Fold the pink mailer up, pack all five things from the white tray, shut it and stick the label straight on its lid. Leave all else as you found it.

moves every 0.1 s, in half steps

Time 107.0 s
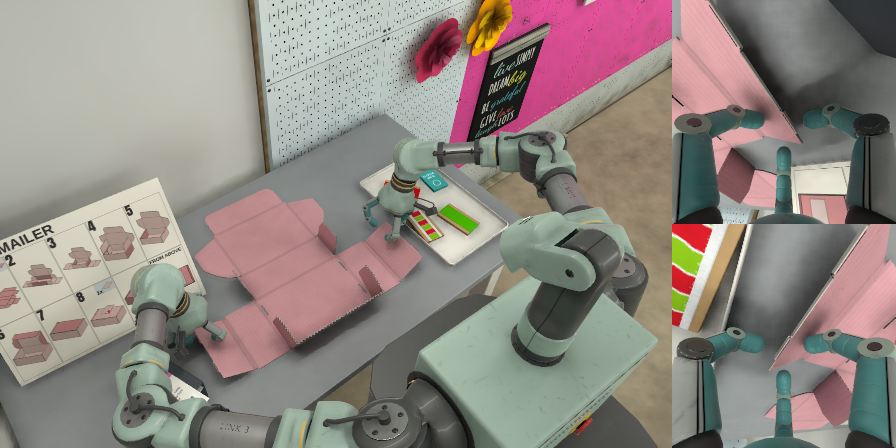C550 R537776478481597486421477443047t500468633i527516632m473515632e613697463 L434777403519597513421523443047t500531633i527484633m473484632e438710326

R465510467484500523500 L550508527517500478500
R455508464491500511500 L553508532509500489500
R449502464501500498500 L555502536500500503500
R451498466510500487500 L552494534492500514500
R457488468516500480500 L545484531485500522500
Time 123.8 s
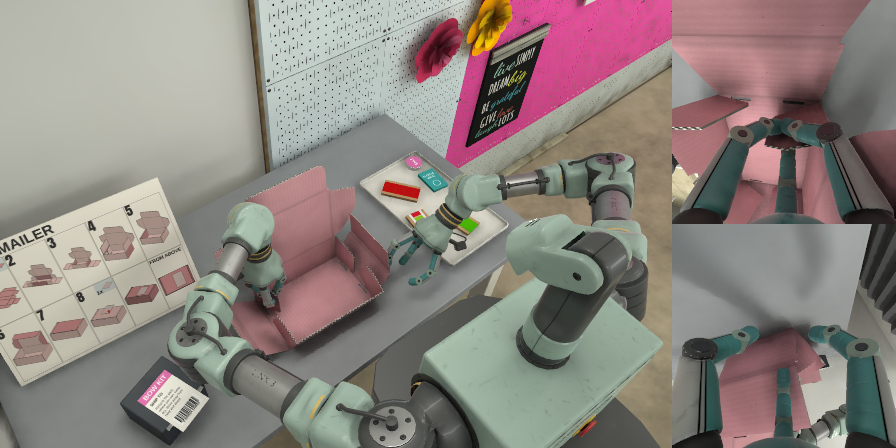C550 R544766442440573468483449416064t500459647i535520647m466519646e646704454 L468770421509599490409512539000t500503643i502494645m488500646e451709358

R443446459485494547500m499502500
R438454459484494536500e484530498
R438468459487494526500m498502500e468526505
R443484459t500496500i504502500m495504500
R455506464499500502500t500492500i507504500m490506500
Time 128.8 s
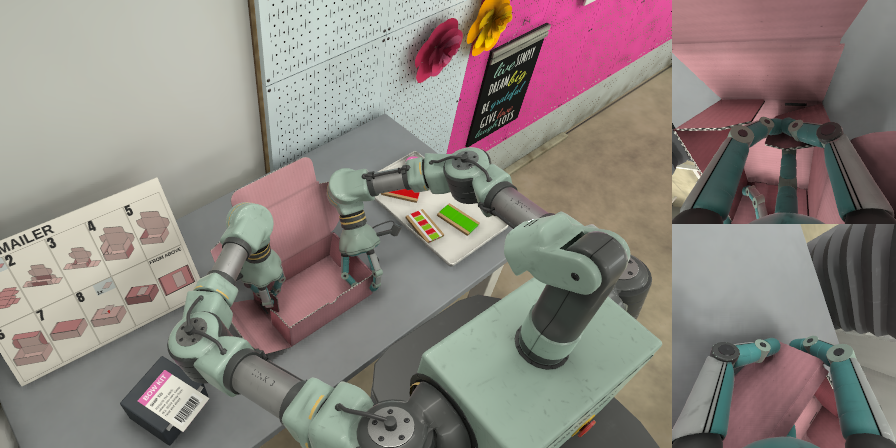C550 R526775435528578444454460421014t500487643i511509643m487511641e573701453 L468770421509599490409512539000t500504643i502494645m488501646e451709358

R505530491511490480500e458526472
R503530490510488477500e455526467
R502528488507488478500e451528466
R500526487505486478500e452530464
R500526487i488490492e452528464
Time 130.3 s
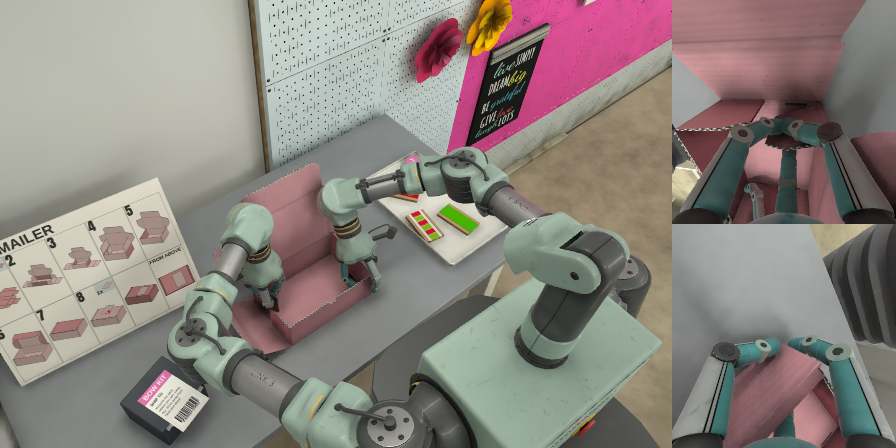C550 R526776435535586463458479412012t500487643i512508644m488508642e571700452 L468770421509599490409512539000t500504643i502494645m488502646e451709358

R503524493497494488500i496498499
R505528494488496486500t500503500i497499500
R505530494484498485500t500503499m502500500
R507532495483500486500t500503499i495497498m501500500
R508532496
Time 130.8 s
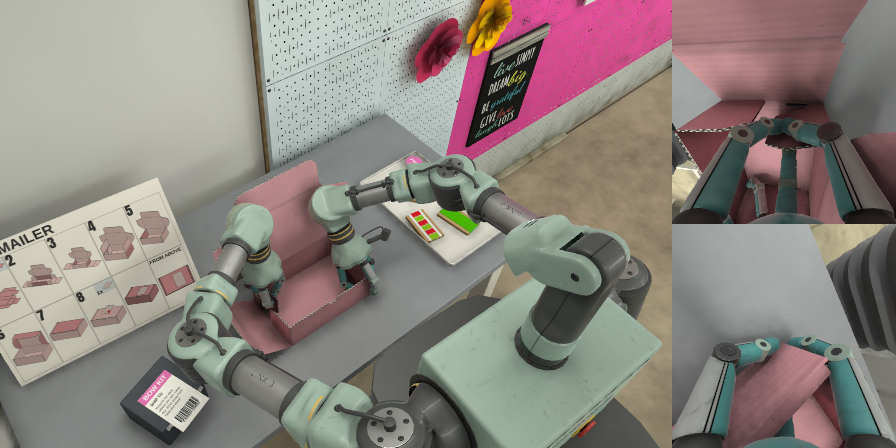C550 R526778435544583465461482410013t500485645i513507645m487506642e564702448 L468770421509599490409513539000t500504643i502495645m488502646e452709358

Rm501501501
hold
hold
hold
R510514497493506502500t500506498i490495497m502501501 Lt500483489i476518478m533510477
R508502496497506510500t500510495i485492493m507498498 Lt500486491i479516481m530509480
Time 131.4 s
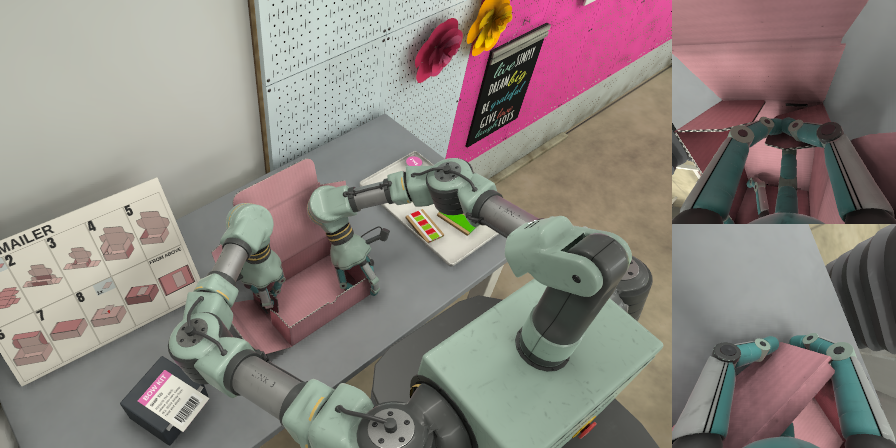C550 R526778435544582464461481410014t500485645i514507645m488505642e564703447 L468770421509599489409513539000t500504643i502495645m488502646e452709359

R510496497511506524500t500512494i484492492m509497497 Lt500487493i481515484m528508483
R511492496524506540500 Lt500489493i483514485m527507484
R512490497539506554500i488493494m509497496 Lt500490494i484514486m526506485
R512488494548504561500 Li484513487m525506486
R508486493555502562500t500509496i492492495m510496495 Lt500491495i485513488m524506487
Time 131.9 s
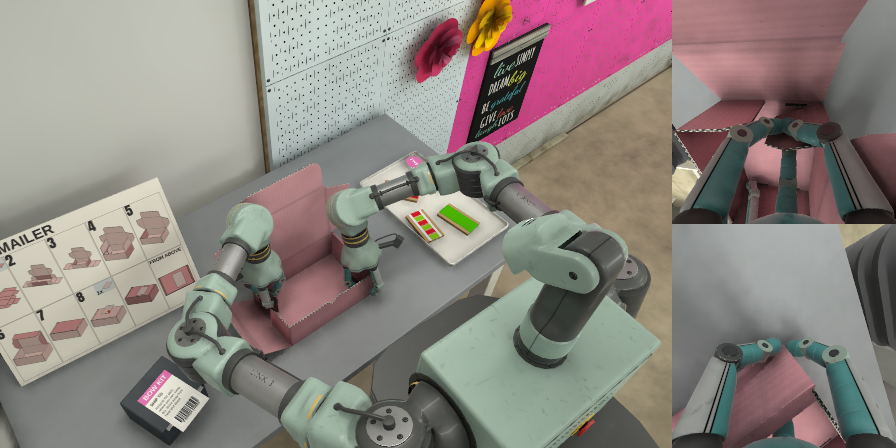C550 R527778435522596481463490408007t500488644i507506643m488505643e580699456 L468770421509599489409513539000t500504643i503494645m488501646e451709358

R505488491558500559500t500508496m511495493 L501518496
R502490488554500554500i495493496 L501508496
R500490487547500547500i496494497m511494493 L499500494t500492495i486512489m523506488
R497492490532500533500 L498496493t500498498i493508493m516502492
Ri497495498 L495492491t500511501i508499499m502494498
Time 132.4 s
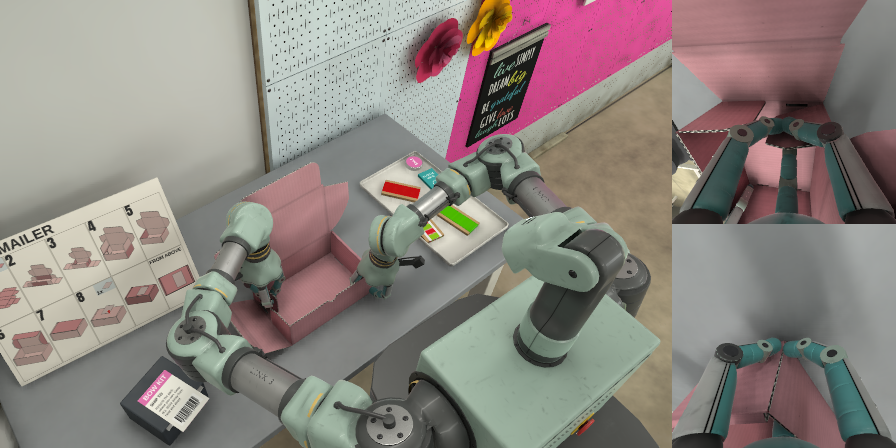C550 R527777435489598516463510408005t500488644i506504642m489505643e591698460 L468770421509599488409513539000t500505644i503495645m487502646e451708358

Rt499508496m509495495 L496486489t500517502i518493501m491487500
R499494494503498505500 L496470489t500508503i508497502m499493501
L501428493500498500500t500514503i515491504m493491501
Rt499508496m511494493 L513388503503490500500t500500502i502497504m504499501
L541382522508460496500t500495500i498500501m505500500
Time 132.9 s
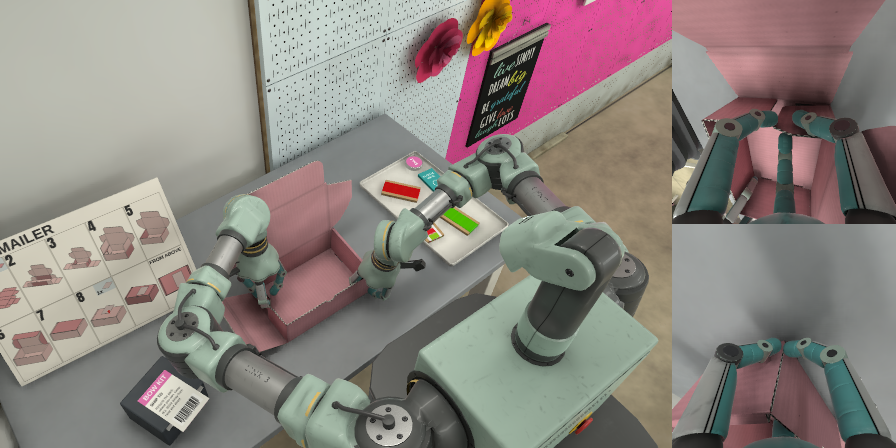C550 R526777435486597518462512408006t500488644i506504642m488505643e591698460 L467764420509599488409513539022t500520647i515492646m482492647e449702357

Rt499508496i497495498m512493492 L569404542515428491500t500493499i496502500m505502500
L592438558517402482500t500493499i494503499m505503499
L602462568516388477500t500494500i495503500m505503500
Rt499508496i497496498 L607480575514382470500
Rt499508496 L610492580512386466500t500495500i495503500m504502500
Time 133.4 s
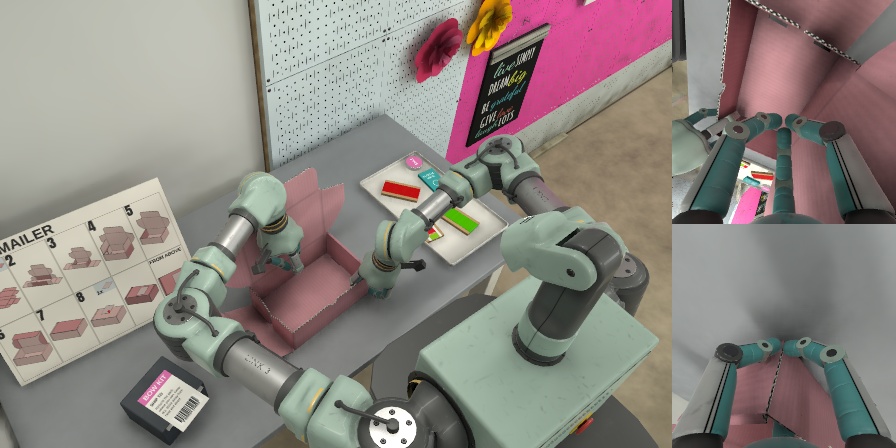C550 R526777435485597519463512408005t500488645i507504642m489505643e591699460 L484748432521598507404522480005t500509647i509495647m490495647e449695360

Rt499509496m511492492 L619504588509406469500t500495500i495503500m505503500
Rt499509496i497497499 L627514594507434475500m505503500
Rt498509495i498498499m511491491 L616532582504460483500t500498499i498501499m502501499
Rt498509495 L597546564502480491500t500491496i490506494m509505495
R501498498t498509495 L561540539t500486492i483510489m515509489
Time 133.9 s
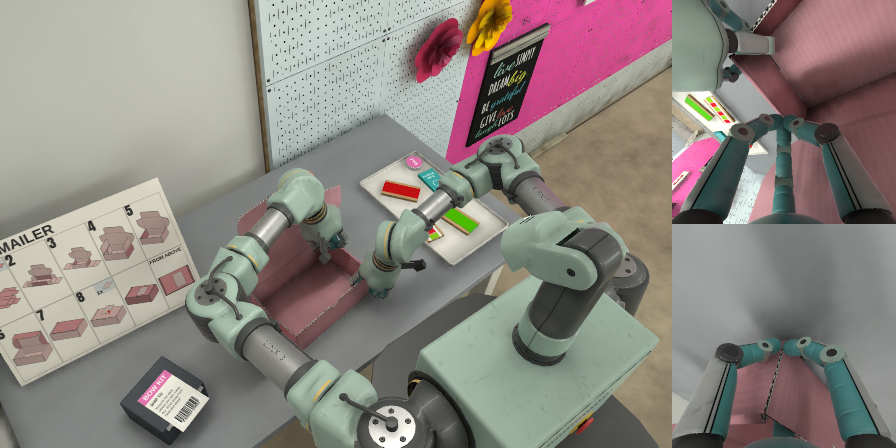C550 R526777435485597519463512408005t500488645i507504643m489505642e591699460 L506752449529593522427537442000t500507647i507496648m493496647e459700372

Rt498509495i498498499 Lt500483491i479512486m520511487
Rt498509495 L512508504t500484491m519511487
Rt498509495m512490490
Rt498509495i499499500
Rt498509495
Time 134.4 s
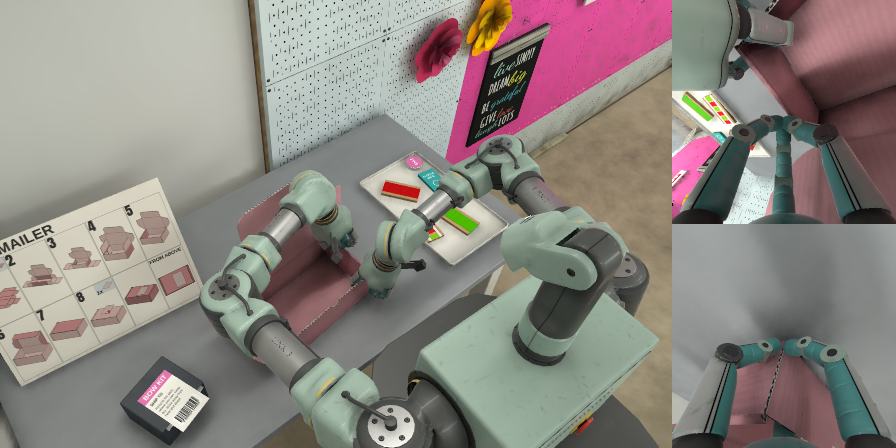C550 R526777435485597519463512408006t500488644i508504643m490505642e591699460 L510756452529593523428537442000t500505647i505496647m494496647e463702374

Rt498509495m511490490
Rt498509496m511490491
Rt498509495m510490491
Rt498509495 L501496496
Rt499505497i502502501m506494495
Rt499505497
Rt499505498i501502501
Rt499505498
Rt499502499i496498497m503497498
Rt499501500i497498499m501498500
R501500498t499501500i499499500m501497499 L495498496500494500500t500484490i480513485m519512486
R501504498t499503498i498499499m504495497 L488498493501482498500
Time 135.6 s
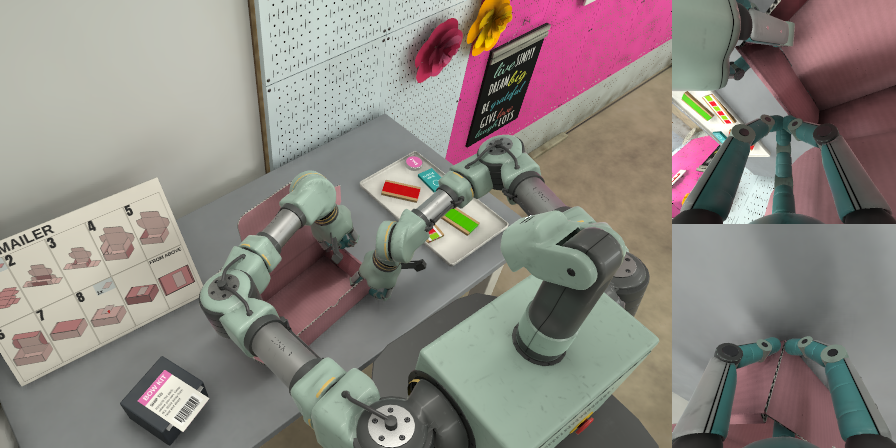C550 R526777435485597519463512408008t500487645i509505644m488506643e591699460 L510756452529593524429537441000t500505647i505496647m494496647e463702374

R501506498t499505498i496498498m506494496 L486500492501476498500i479513485
R501508498t499505497i495498497m507493495 L489504494
R501506498t499507498i494498498m508493495 L495510496500490500500
Rt499507498m508493495 L497516498
Rt499507498i495498498 L498522499
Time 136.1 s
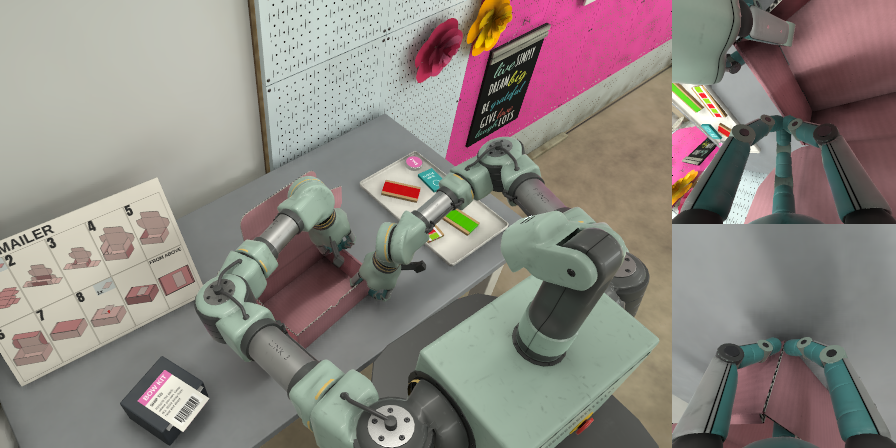C550 R526778435485597519463512408006t500488645i507505644m489505642e592700460 L508758451527593527435538434000t500505647i505496647m494496647e461703372

Rt499508496i493497496m509491493 L500526500
Rt499509495i491496495m511490492 L500526500
Rt499510494i490495493m513489490 L500530497
Rt499510494i490495494 L500536497t500484491
Rt499510494i491496494 L500538497
